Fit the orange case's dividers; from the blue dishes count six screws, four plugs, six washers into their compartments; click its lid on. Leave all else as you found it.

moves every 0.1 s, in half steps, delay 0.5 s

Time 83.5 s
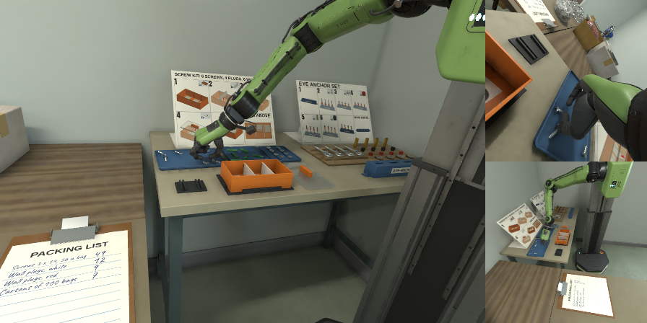C523 R479586455489595528408501461007t518531606i518563608m507543574r490540566e549483471

hold
Rt500504500i501496500
R501500497t500505500i501495500
hold
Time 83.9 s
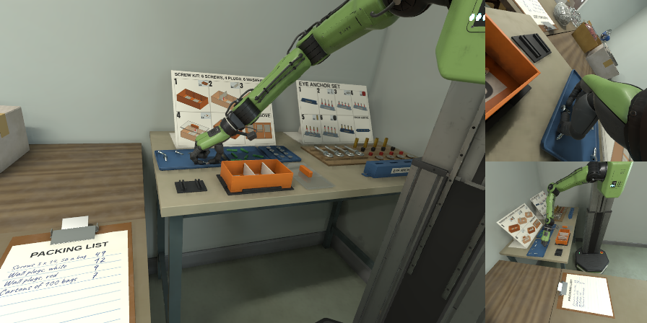C523 R479590455486596525408497460007t518531606i518563608m507543574r490540566e555491470

Ri500495500
Ri500495500
Rt499501500i500495500
Rt500502500i501495500
R501502502t500501500i500499500
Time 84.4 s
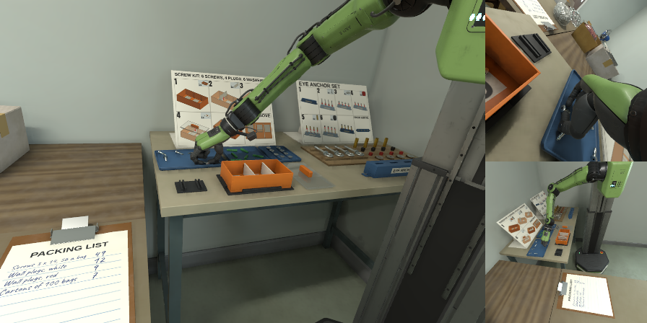C523 R479590455486596524408497461003t518533606i518560608m507543574r490540566e555491470

Rt500501499i500499499
Rt500503498i500497498m500500498r500500498
R500502500t501505497i501495497m500500497r500500497
Rm500500497
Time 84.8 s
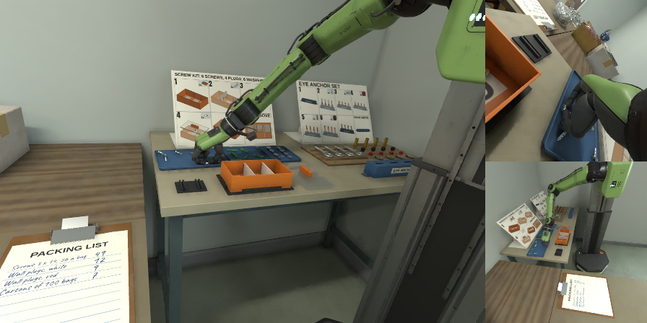C523 R479590454486596524408497461000t518536606i519555608m507543574r490540566e555491470

Rt501506497i501494497m500500497r500500497
Rm500500497r500500497
Rm500500497
R500496500499498498500m500500497r500500497
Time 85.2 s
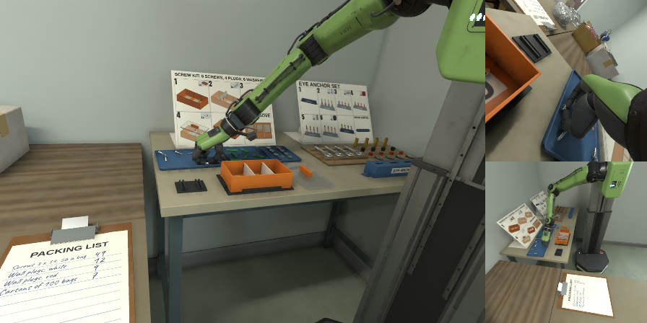C523 R479590454486596524408497461000t518536606i519554607m507544573r490540565e555491470

R501482502494492492500
R498466501489482485500t500504498i501496498m500500497r500501497
R499460494485468478500t500502499i500498499m500500497
R503462483486454474500m500501498r500501499
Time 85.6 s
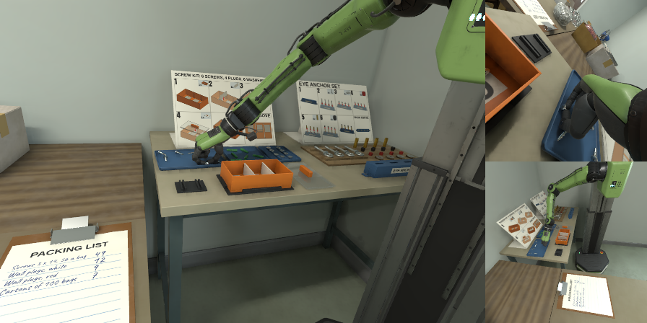C523 R479590454486596524408497461000t518536606i519554607m507544569r490540562e556491470

R508462474485446476500m500501500
R514462465482444480500i501497498
R526464457479446483500t500503499r500501500
R540466453476446487500i501496498m500500499
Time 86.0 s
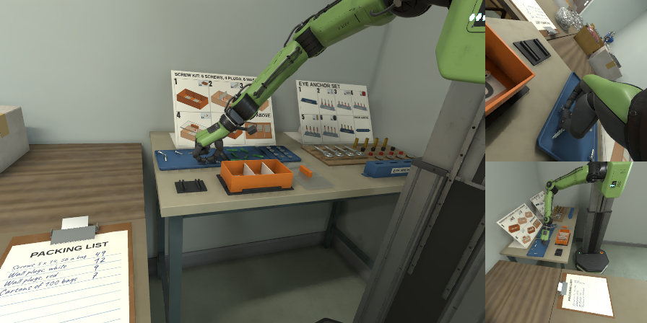C523 R479586455490597520411500455000t518537605i519553607m507544566r490541558e550483471

R553472449474444492500t500504498r499501499
R563478446473446499500t500505498i500495497m500500498
R570488441473450508500i501495497
R572502438476456515500i501494497
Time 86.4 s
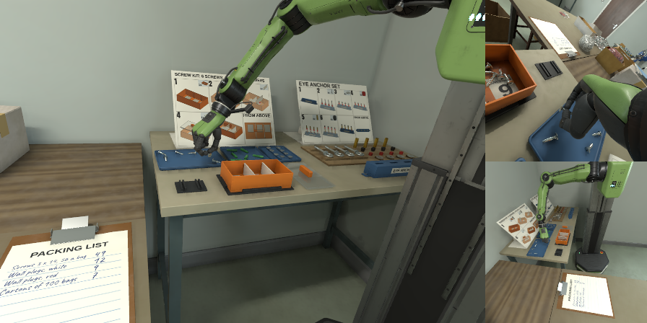C523 R481579449501600507433506426000t518537606i519553608m507545565r490542557e536470468

R564528444491476524500i501495497r500500499
R550548457505498529500t501504498
R531548477513510527500
R512536492514514520500t501505498i501494497
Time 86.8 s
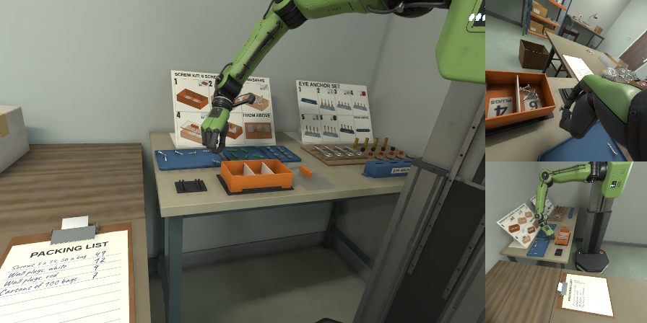C523 R491573437507599491468493405000t518537606i519553608m507545564r490543557e533468466

R502520499510510511500
Ri501495497
Rt500503499i501497498
Rt500502499m500500502r500500502
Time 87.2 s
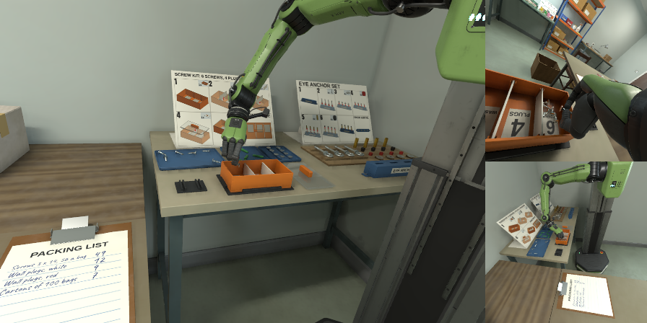C523 R503578425494599484488483402000t518537606i519553608m507545563r489543556e540472470

Ri500498498
Rt500501500i500499500m500500501r500500501
R500498500499498498500t500499500i500501500m500500499r500500499
R500496500t500498500i500502500
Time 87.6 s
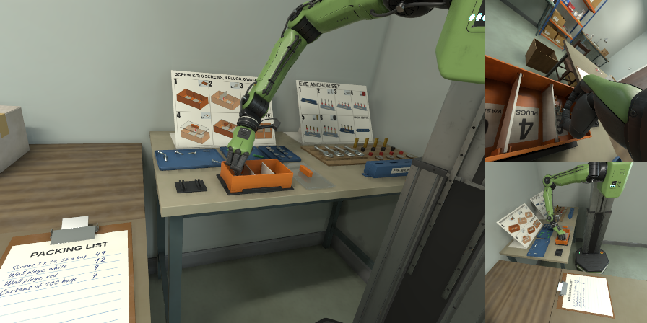C523 R505583425483598492483489402000t518537606i519552608m507545563r489543556e546476472

R500494500496498497500t500496500i499504500
R500486500492494493500t500494500i499507500m500500501
R499472503485488487500t500497500m500499505r500498505
R499456512479480479500t500495500i499508500m500498507r500499505
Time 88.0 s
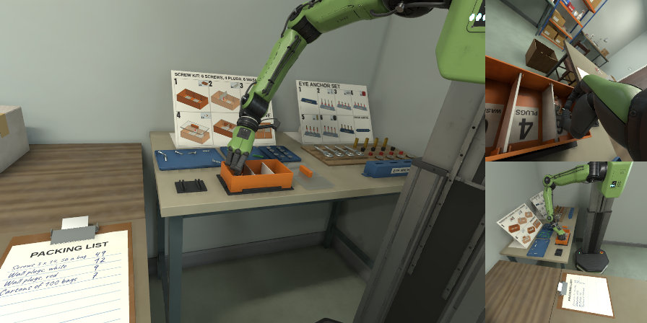C523 R505583425483598491483489402000t518537606i519553608m507545564r489543557e546476472

R501444526475478474500t499498500m499499507r501499505
R503452558482488475500t500498500m499500506r501499505
R504470589490504478500r501499505
R505488606499518483500r500499504
